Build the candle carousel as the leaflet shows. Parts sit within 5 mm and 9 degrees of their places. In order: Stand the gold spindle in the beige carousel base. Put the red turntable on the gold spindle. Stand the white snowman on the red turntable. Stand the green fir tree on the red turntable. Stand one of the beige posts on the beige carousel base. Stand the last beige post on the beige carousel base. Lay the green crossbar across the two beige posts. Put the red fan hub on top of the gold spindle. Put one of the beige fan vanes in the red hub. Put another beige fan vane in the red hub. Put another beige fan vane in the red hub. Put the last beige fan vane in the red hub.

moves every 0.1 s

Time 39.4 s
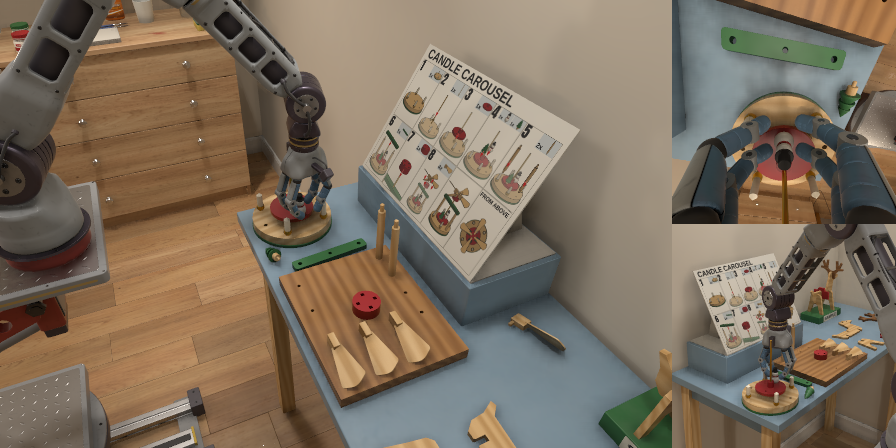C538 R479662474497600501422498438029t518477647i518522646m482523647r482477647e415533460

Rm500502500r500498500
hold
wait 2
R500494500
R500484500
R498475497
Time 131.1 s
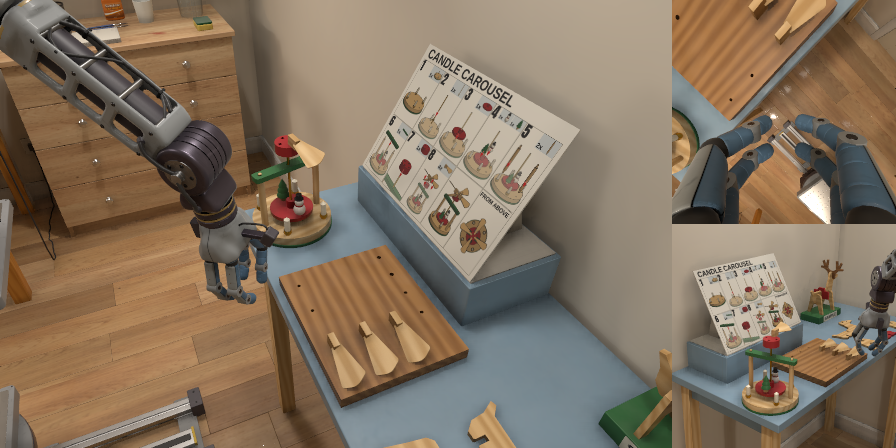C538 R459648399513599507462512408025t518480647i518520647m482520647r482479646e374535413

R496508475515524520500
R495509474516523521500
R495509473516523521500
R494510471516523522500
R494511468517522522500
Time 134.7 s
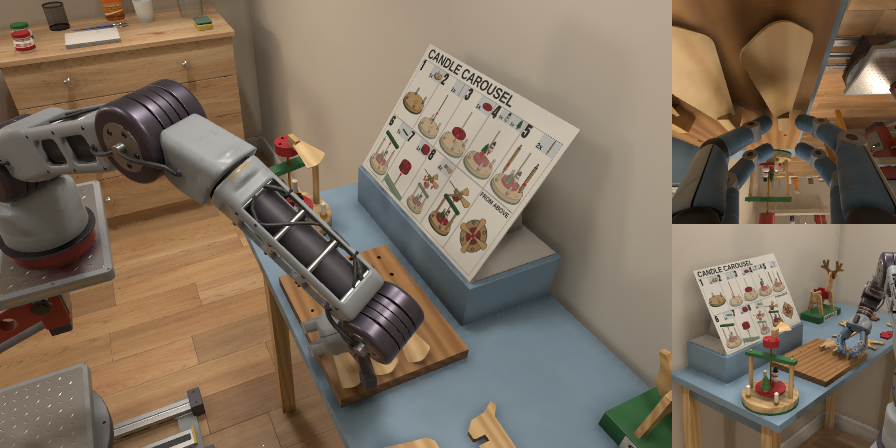C538 R494667391474577559409500460025t518480647i518520647m482520647r482479646e438577398

hold
R500500500
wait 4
R499500500
hold
hold
hold
Rt500504500i500496500m500496500r500503500
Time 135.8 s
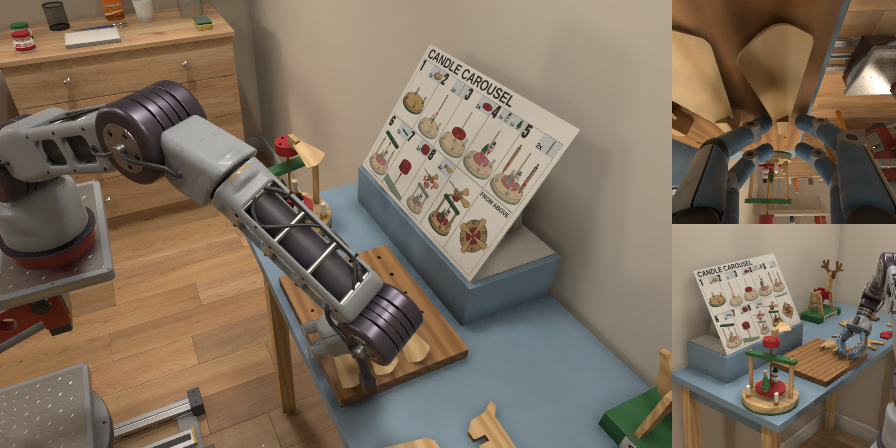C538 R494667391474577559409500460025t518480647i518520647m482520647r482479646e438577398

Rt500505500i500495500m500495500r500505500
Rt500505500i500495500m500495500
Rt500505500i500494500m500495500r500505500
Rt500505500i500495500m500495500r500505500
Rt500505500i500494500m500495500r500505500
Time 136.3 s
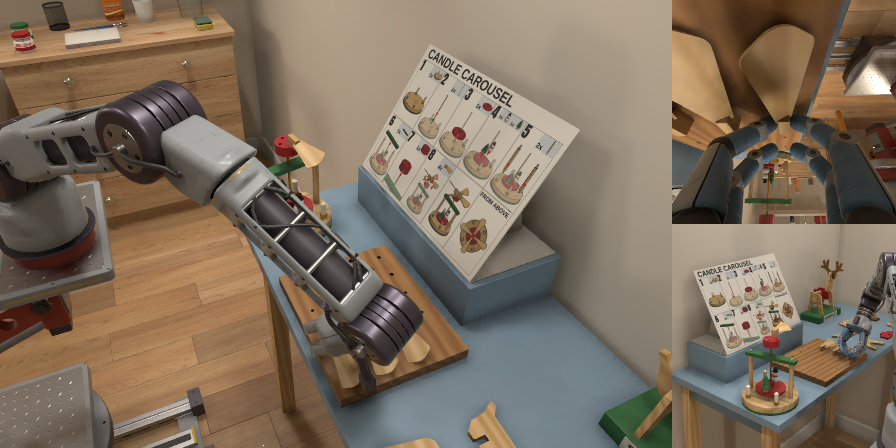C538 R494667391474577559409500460010t518487647i518514647m482514647r482486647e438578398

Rt500501500i500499500m500494500r500505500
Rm500494500r500505500
Rt500500499m500494500r500505500
Ri500499499r500505500
Rt500504499i500494498m500496498r500503499
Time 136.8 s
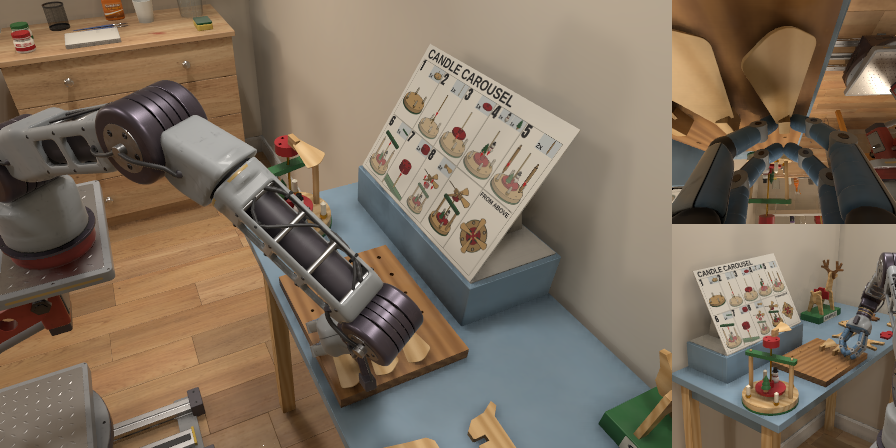C538 R494667391474577559409500460010t518487647i518514647m482506647r482492647e438578398

Rt500510496i500486494m500488493r500511494
R500497500t500516493i500478490m500480489r500519489
R500491499t500517492i500476488m500478488r500521488
R500486499m500479488
R500483499
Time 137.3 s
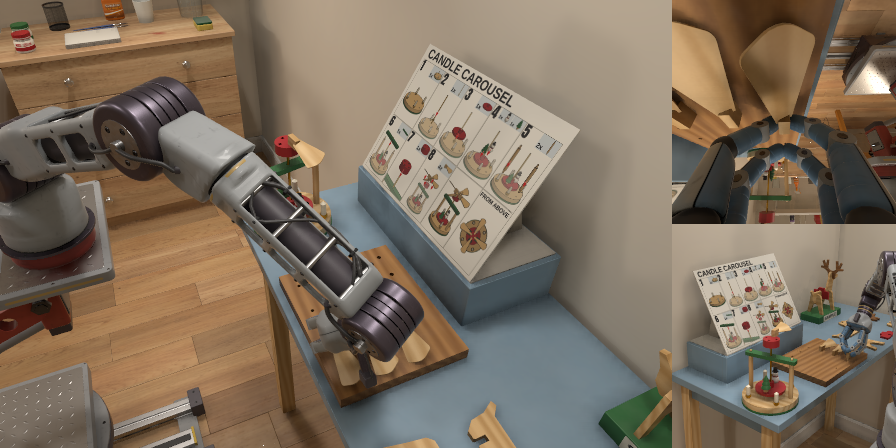C538 R494664391474577559409501460006t518489646i518512646m482504646r482494646e437576398

R500486500
R500492500
hold
hold
R497490513500496500500
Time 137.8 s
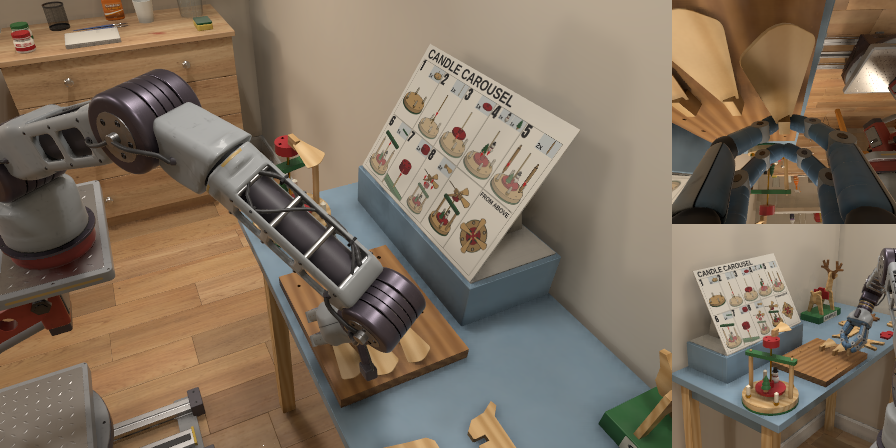C538 R494661391474577559409500459006t518489646i518512646m482504646r482494646e436574398

R494480527500491500500
R493470540499485500500
R492469543499482500500
R492466546499479500500
R491467546500477500500
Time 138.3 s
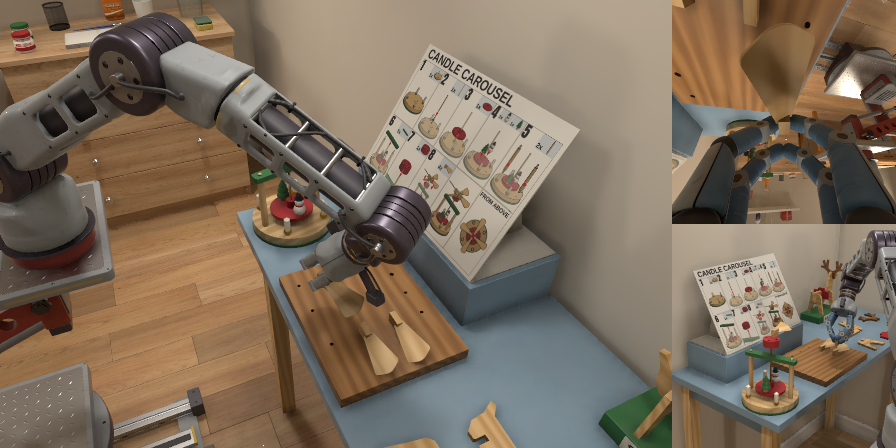C538 R489646411459578548424500435006t518489646i518512646m482504646r482494646e435561412

R492467547500474500500
R491467547500473500500
R492466547500472500500
R491467547500471500500
R491467547499470499500
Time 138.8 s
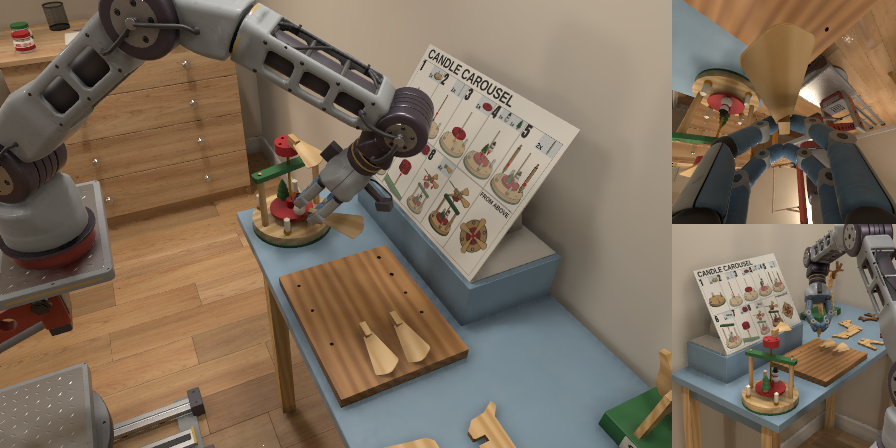C538 R484630434442578523462500407006t518489646i518512646m482504646r482494646e434550432

R491467547499470499500
R490466547500470500500
R490467547500470500500
R490467547500471500500
R490467547500472499500
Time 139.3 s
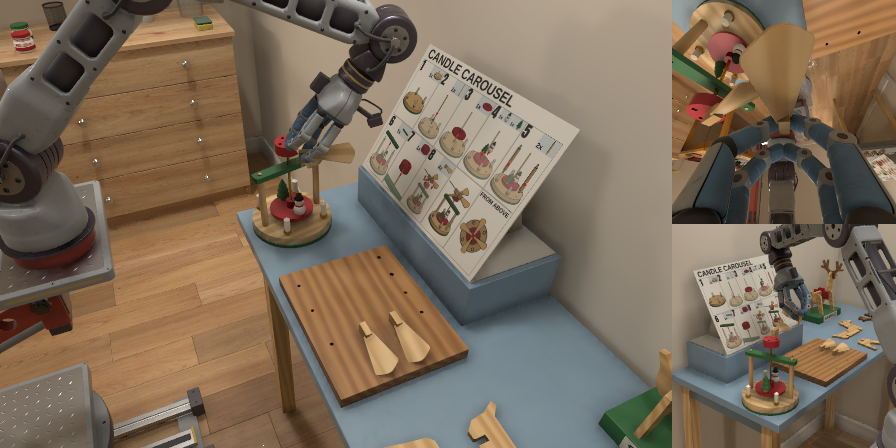C538 R479613456440579491513499401006t518489646i518512646m482504646r482494646e427541453

R490468547500474500500
R489470548500475500500
R489485549500477500500
R489501548500479499500
R491518539500484500500
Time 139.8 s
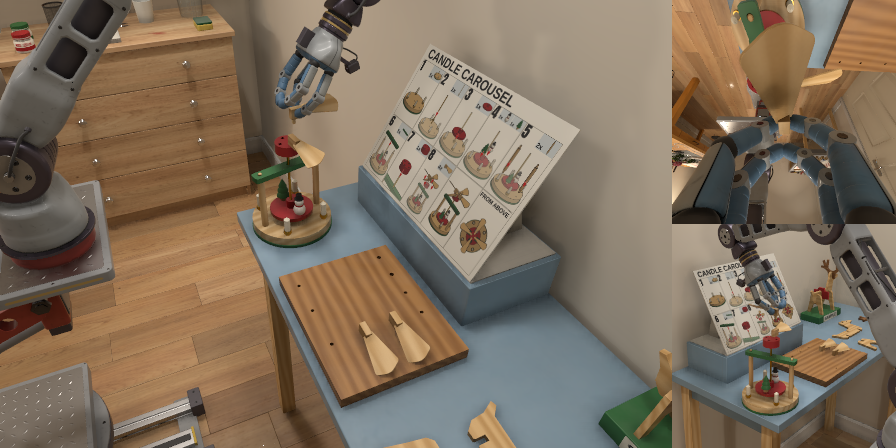C538 R474605479449580468551498414006t518489646i518512646m482504646r482494646e419536469

R494527527500488500500
R497528516501493500500
R498523509501496500500
R499513503
R500506501500499500500
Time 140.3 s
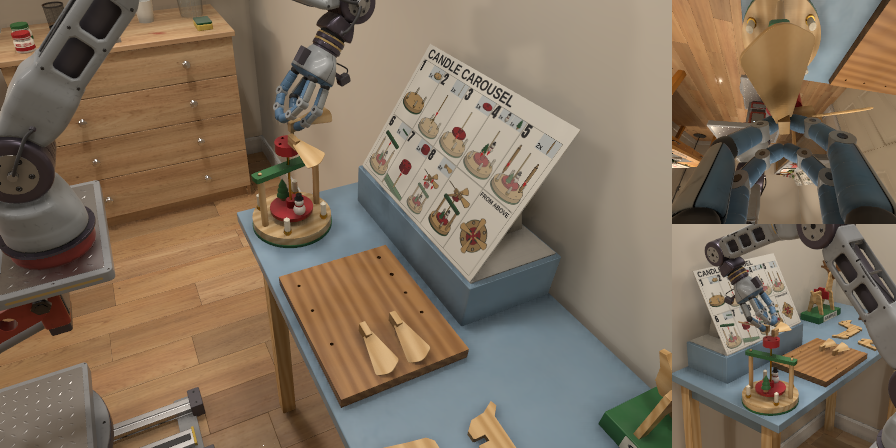C538 R473616485452580463559499420006t518489646i518512646m482504646r482494646e420538475

hold
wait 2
R501502500
R502504500
hold
R501501500
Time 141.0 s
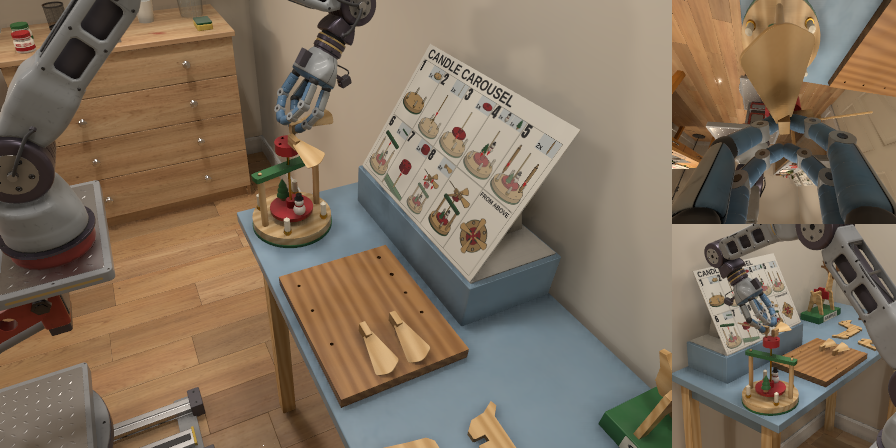C538 R474617485452580463560499420006t518489646i518512646m482504646r482494646e420539476

hold
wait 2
R500502500
R500503501
R500504501
R500504501
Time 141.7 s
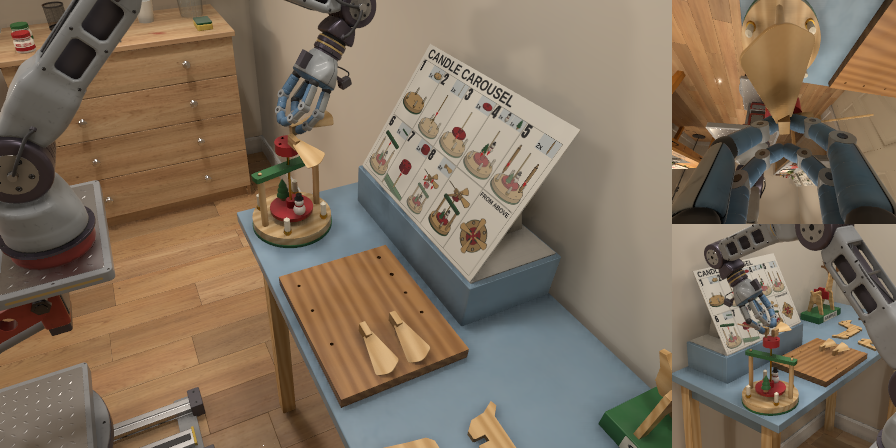C538 R474618486452580463560499420006t518489646i518512646m482504646r482494646e421539476

hold
R500501500
hold
hold
R500504500
R500507500501499501500
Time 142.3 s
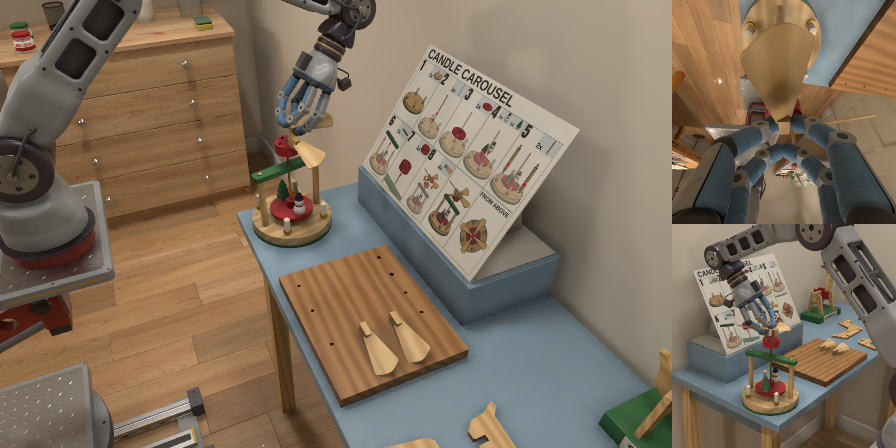C538 R474619486452580463560499420006t518489646i518512646m482504646r482494646e421540476

R500506500
hold
hold
R500501500t500512495i500482492m500484492r500516492
Rt500504499i500494498m500494498r500505498
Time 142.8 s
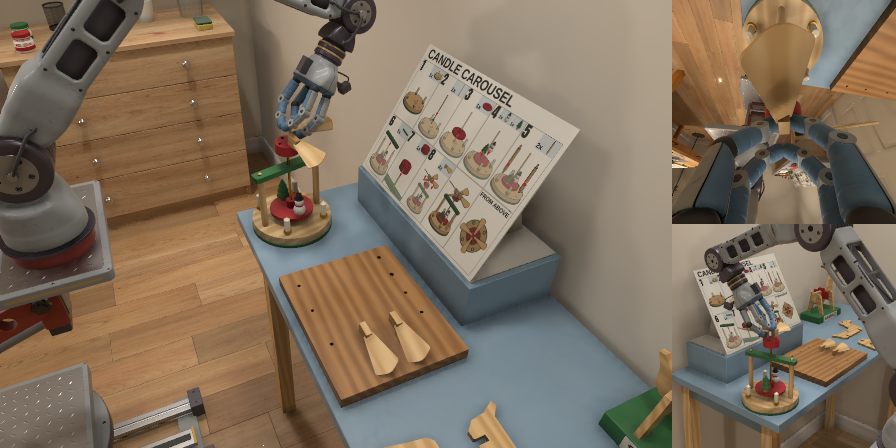C538 R474621486452580463560500420007t518489647i518512647m482504646r482494646e421540476

Rt500499500i500501500m500501500r500499500
hold
hold
Rt500499500i500500499m500501500r500500499
Rt500497500i500502500m500502500r500498500
Rt500493500i500507500m500508500r500492500
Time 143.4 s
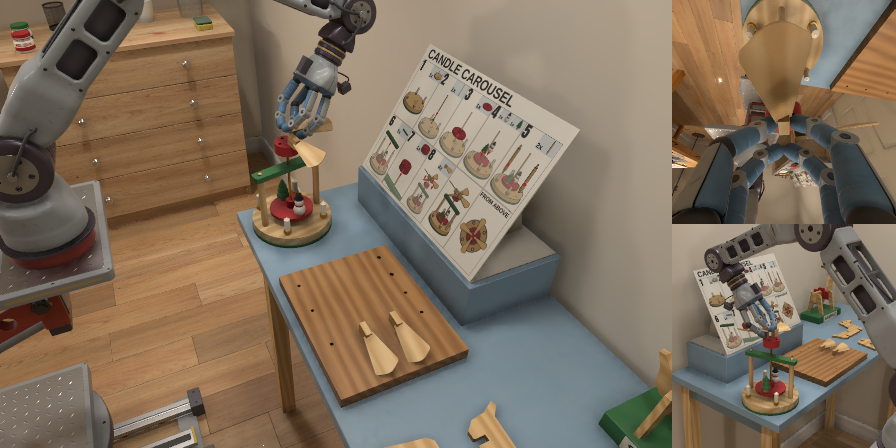C538 R474621486452580463560500420012t518486647i518514646m482507646r482491646e421540476

Rt500491500i500509500m500513500r500489501
Rt500495500i500506500
Ri500502500r500494501
Ri500499500r500497500
hold
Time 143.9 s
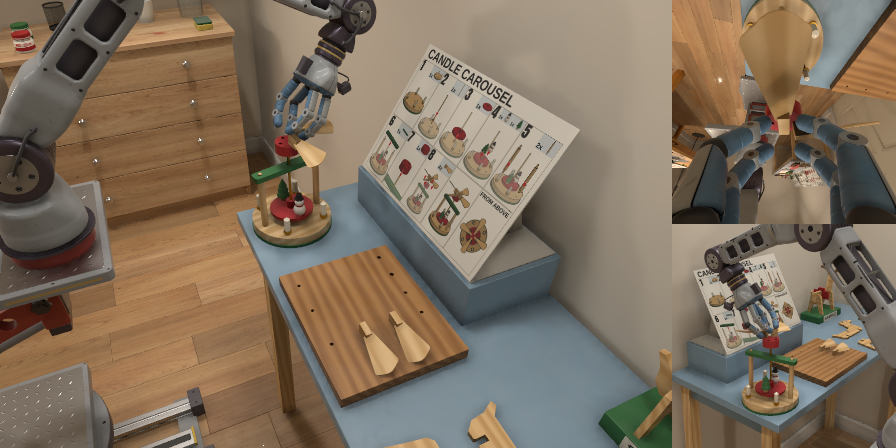C538 R474621486452580463560500420026t518479647i518521647m482520646r482480647e421540476

hold
R500498500
R500489499
R501480497500499500500
R506478489500497500500
R512483479500495500500
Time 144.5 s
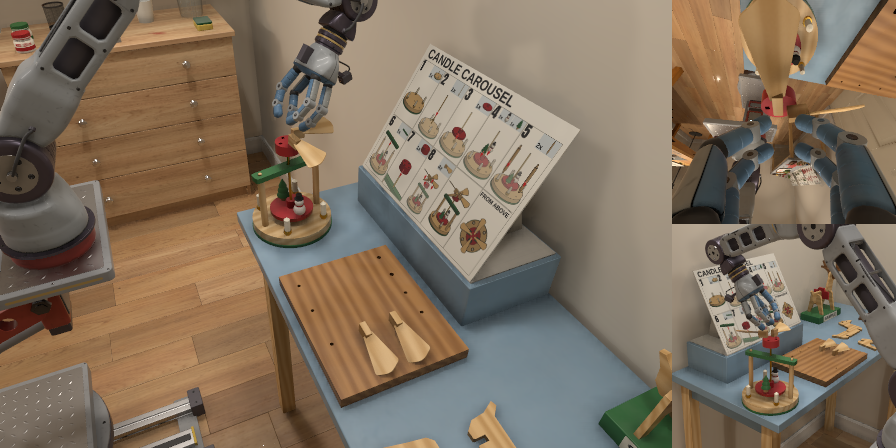C538 R475614483453580462563500422025t518479647i518520647m482520646r482480647e420539475

R520490466500491500500
R525495457501488499500
R527499452501484499500
R528500450500482499500
R528500451500480499500
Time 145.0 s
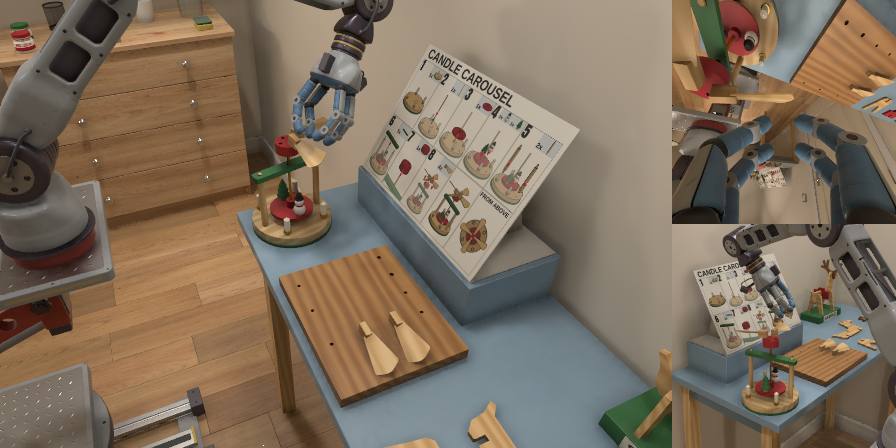C538 R488612461464580453579500439025t518479647i518520647m482520646r482480647e422538468

R528501450500479499500
R527505451500478499500
R527513452500477499500
R525523456501476500500
R522531459501475499500
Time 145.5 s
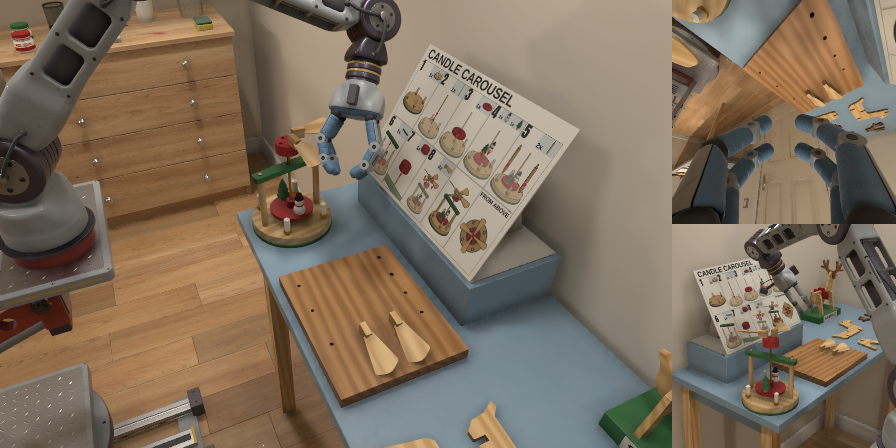C538 R502618437484581444596500473025t518479647i518520647m482520646r482480647e423538460

R521537462501475499500
R520539464501476499500
R520541464501477499500
R519541464501477499500
R519541464501478499500
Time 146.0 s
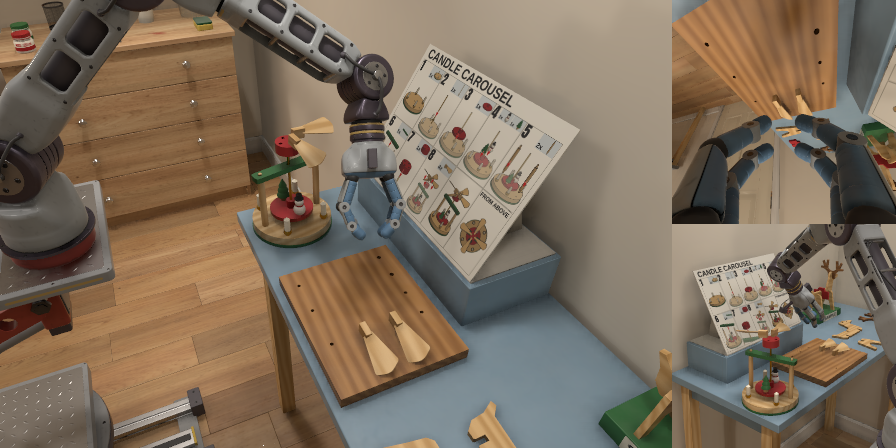C538 R512637418507582443599500513025t518479647i518520647m482520646r482480647e426539452

R520541464501480500500
R520541464501482500500
R520540464501484500500
R518535469501487499500
R515529474501490499500
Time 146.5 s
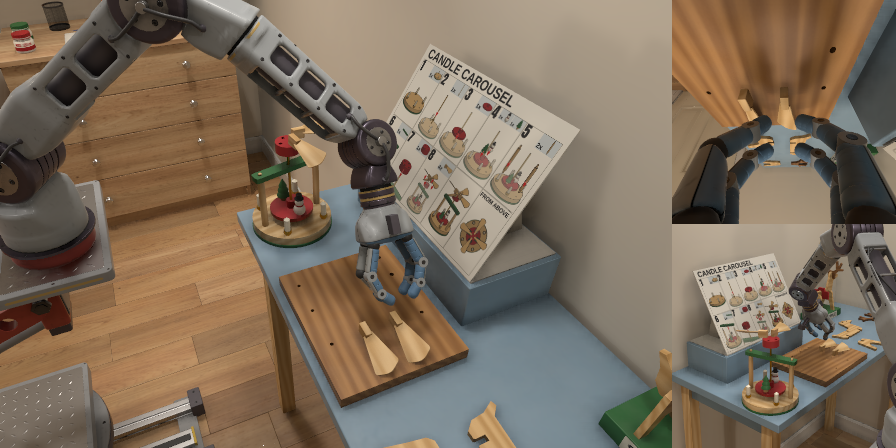C538 R523656401522583448592500539025t518479647i518520647m482520646r482480647e433547442

R508516485
R503507494
hold
hold
hold
R500511500
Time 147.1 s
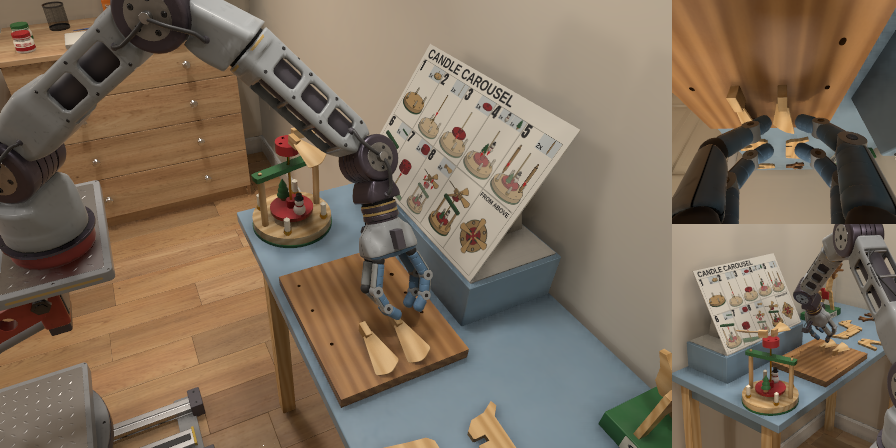C538 R524659398524583449591499541025t518479647i518520647m482520646r482480647e435550439

R499521499
R499525499
R499517500
R500509501
R500503500
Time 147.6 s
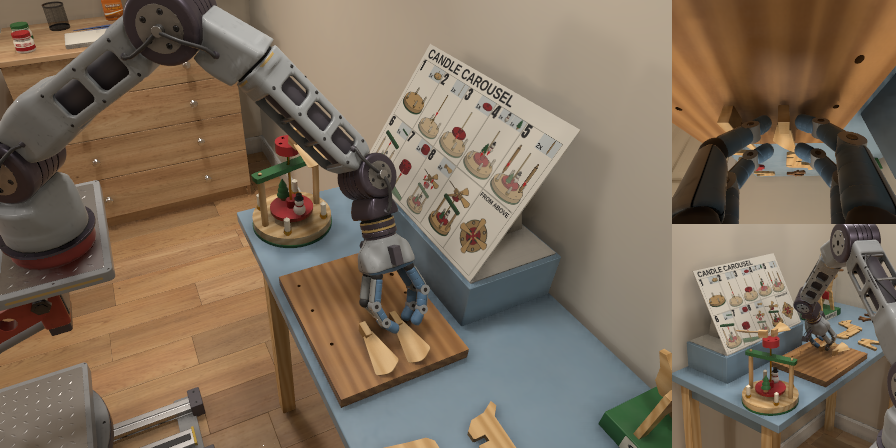C538 R524668398524583449591500541025t518479647i518520647m482520646r482480647e438554439

hold
R500500500501501500500
hold
R500500500500500500500
Rt500504500i500497500m500497500r500503500
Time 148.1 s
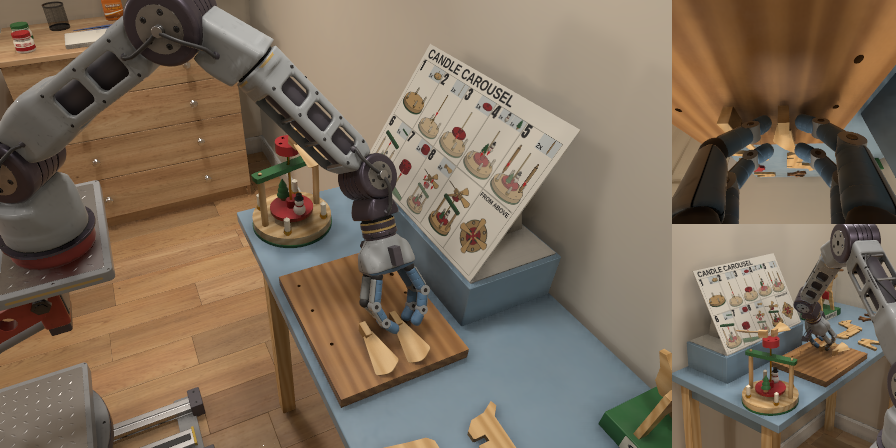C538 R524668398523583449591499541025t518479647i518520647m482520646r482480647e438554439

Rt500506500i500495500m500496500r500505500
Rt500506500i500495500m500496500
Rt500506500i500495500m500496500r500505500
Rt500506500i500495500m500496500r500505500
Rt500506500i500495500m500496500r500505500
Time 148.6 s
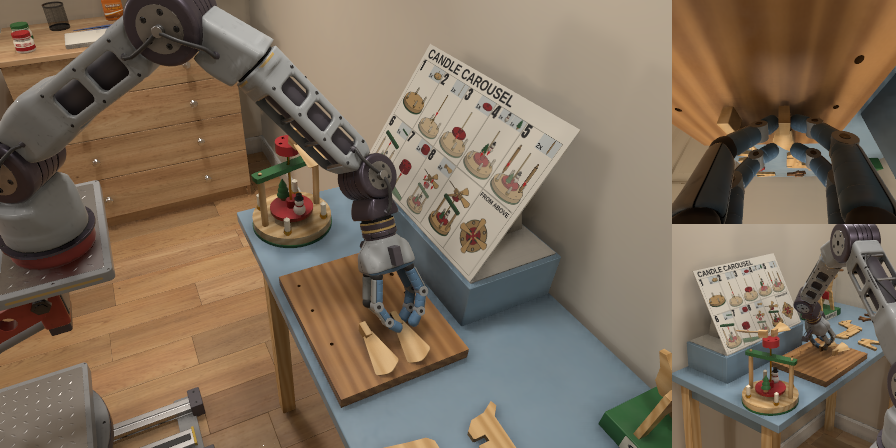C538 R524668398523583449591499541010t518488647i518514647m482514646r482487647e438554439

Rt500501500i500499500m500496500r500505500
Rm500496500r500505500
Ri500500499m500496500r500505500
Rm500496500r500505500
Rm500495500r500504500
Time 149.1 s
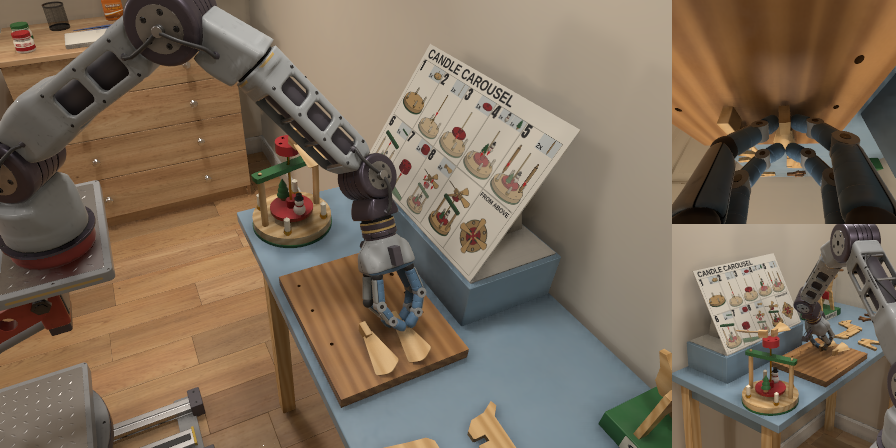C538 R524668398523583449591499541011t518488647i518515647m482509647r482494647e438554439

Rm500495500
R500497500t500505498i500494498m500496498r500505497
R500491500t500511495i500486494m500488493r500514492
R500486500t500516492i500478489m500480488r500522487
R500483500t500516492i500477489m500479488r500522488
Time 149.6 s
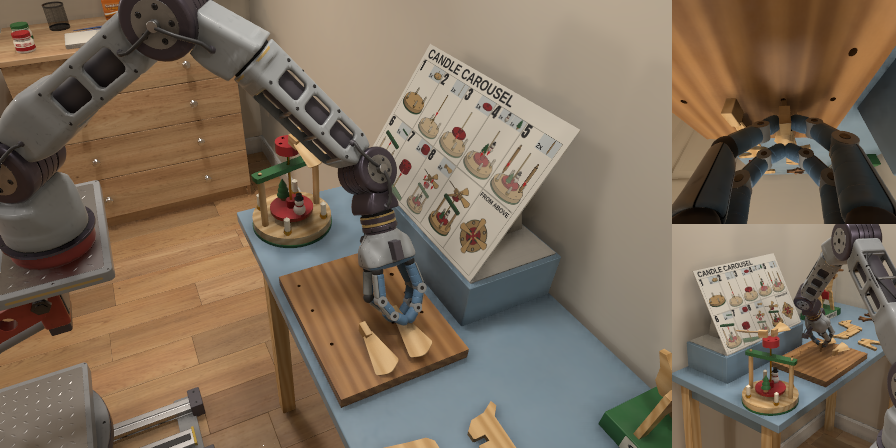C538 R524664398524583449591499541007t518490646i518513646m482506645r482496646e437553439

R500486499
R500491499
hold
hold
R493489510500504500500
R486476521500507500500
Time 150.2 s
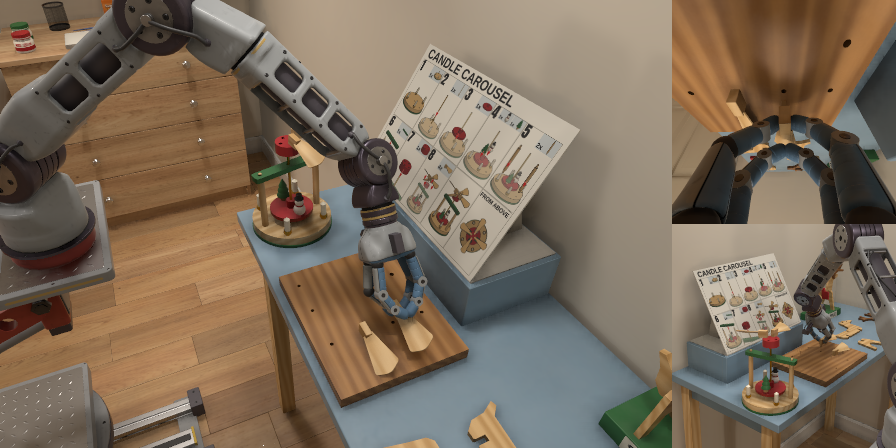C538 R523660399522583449592499539006t518490646i518513646m482506645r482496646e435550439

R479463531499512499500
R477460533499515500500
R475458535499518500500
R475458535499520501500
R475457536498522501500
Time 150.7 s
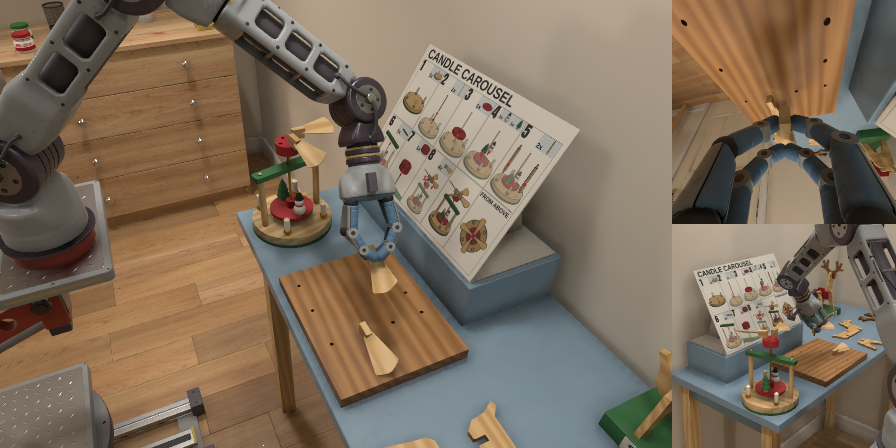C538 R511640415509582444599499515006t518490646i518513646m482506645r482496646e425539450

R476457536498523501500
R475457535498524501500
R475458535498525501500
R474461537498526501500
R472466540498526501500
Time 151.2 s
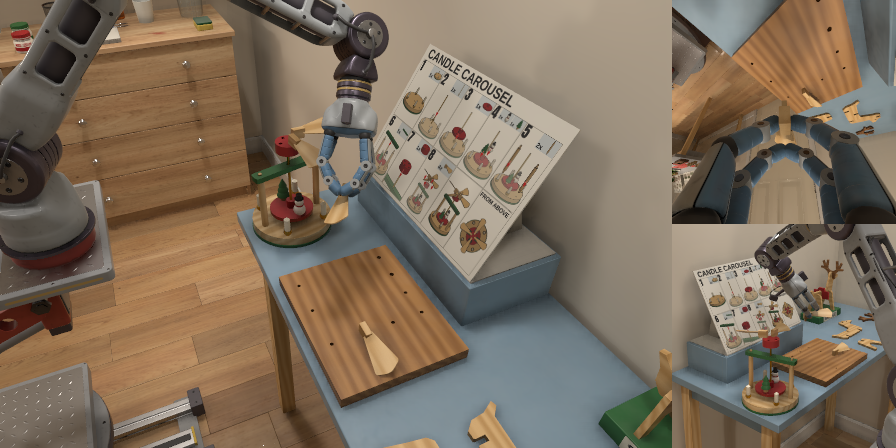C538 R498620433486580442597499475006t518490646i518513646m482506645r482496646e420535458

R469476543499525501500
R467486546499525502500
R466494548499524502500
R465499549499523502500
R464500549499521501500
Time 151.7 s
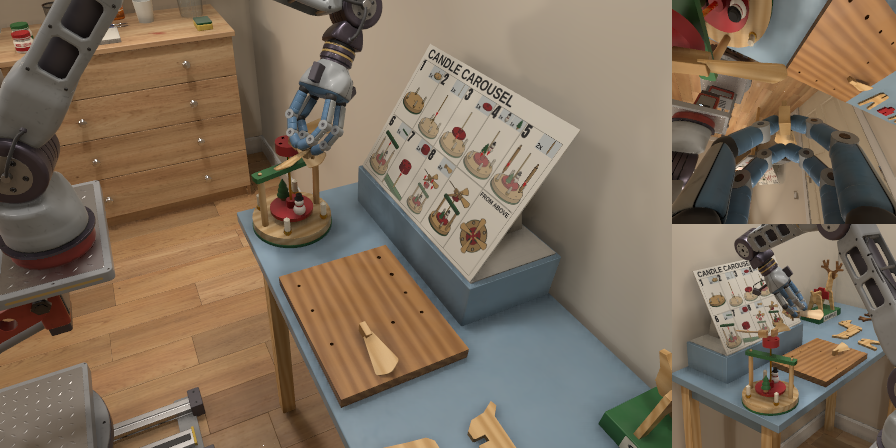C538 R481612456463579452579500438006t518490646i518513646m482506645r482496646e417534465

R465501548499519502500
R467501545499516502500
R471504539500513501500
R479508527500508501500
R488511516500505501500
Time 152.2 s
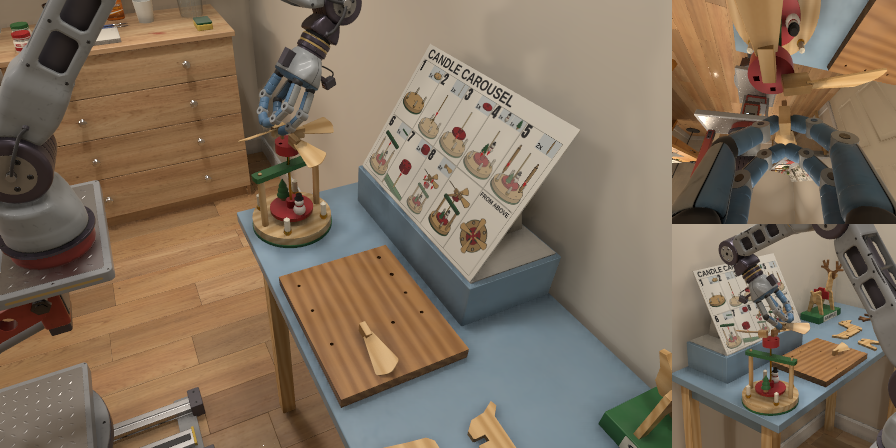C538 R465614477451578461562500421006t518490646i518513646m482506645r482496646e413532471

R496510507
hold
hold
R500500500
hold
R500500500501500500500
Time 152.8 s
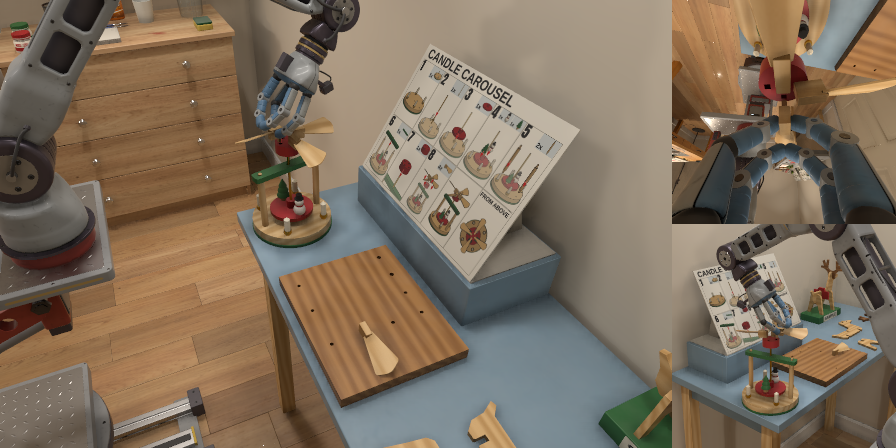C538 R464616478449578462560500420006t518490646i518513646m482506645r482496646e414533472

R501502501502500500500
R502502501502501500500
hold
hold
hold
R500502500
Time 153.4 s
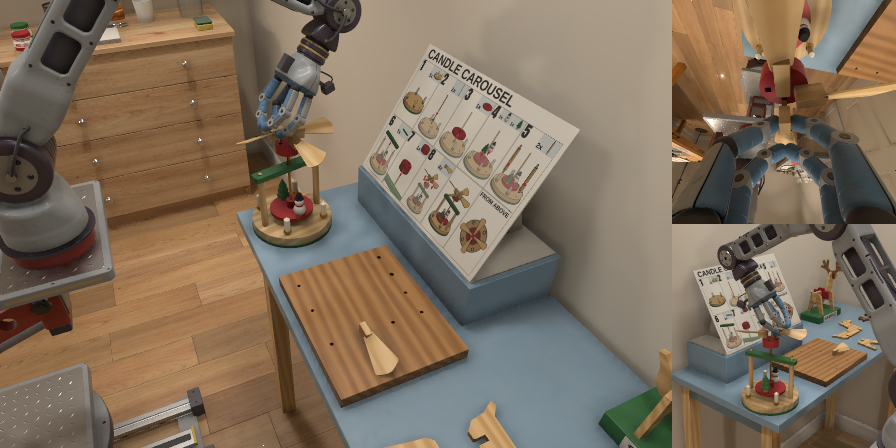C538 R465617479449578464559502420006t518490646i518513646m482506645r482496646e414533471

R500504500
R500505500
R499504500
R499503500
hold
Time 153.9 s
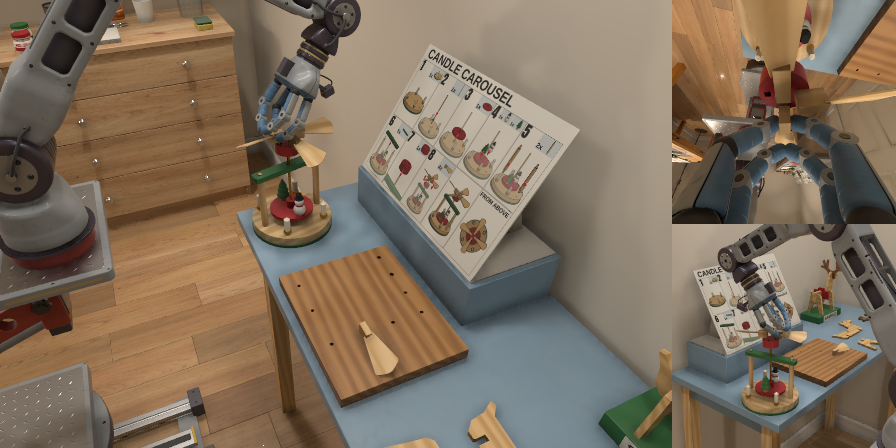C538 R464619479449578464559502420006t518490646i518513646m482506645r482496646e415533471

hold
hold
R500503500
R500507500
hold
hold
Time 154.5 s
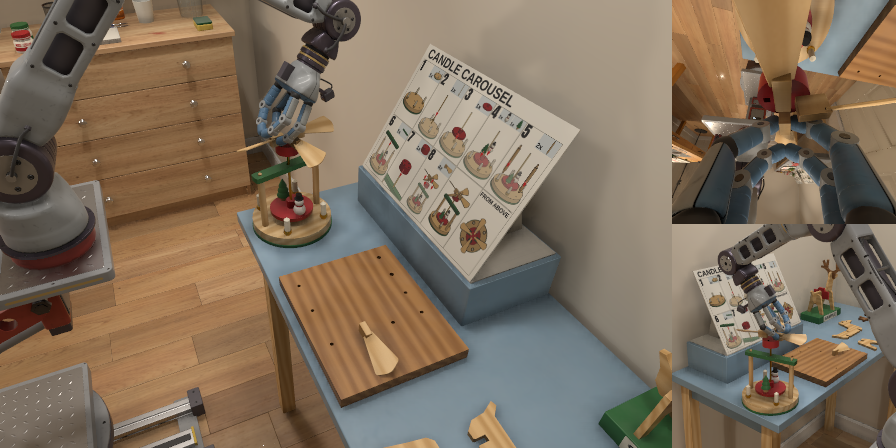C538 R464621479449578464559502420006t518490646i518513646m482506645r482496646e415534472

R500500500
hold
hold
Rt500508497i500489496m500489495r500511495
Rt501500500i500499500m500499500r500501500
